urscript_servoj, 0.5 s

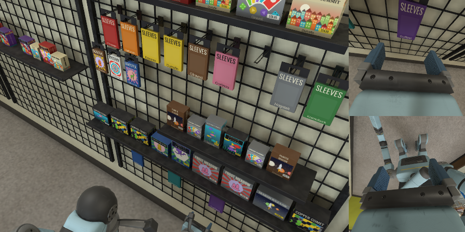R joints 157 0 -113 54 156 -115 55, 432 18 1322, 0 0 -100, 0 -100 0, 94. L joints 34 11 -16 81 -43 -69 59, 784 384 669, 68 67 -28, 70 -71 0, 94. Torso joints 9. Camera 522 -309 1990, 14 74 -65, 98 -18 0
servoj([2.7376, 0.0022, -1.9654, 0.9342, 2.7288, -2.0107, 0.9603]) # right
rq_move(0) # right
servoj([0.5923, 0.1878, -0.2791, 1.4110, -0.7507, -1.2075, 1.0356]) # left
rq_move(0) # left
set_torso([0.009])

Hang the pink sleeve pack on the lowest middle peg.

servoj([2.7378, 0.0032, -1.9655, 0.9369, 2.7283, -2.0088, 0.9606]) # right
servoj([0.7390, 0.2100, -0.2510, 1.5746, -0.6596, -1.3757, 0.7918]) # left
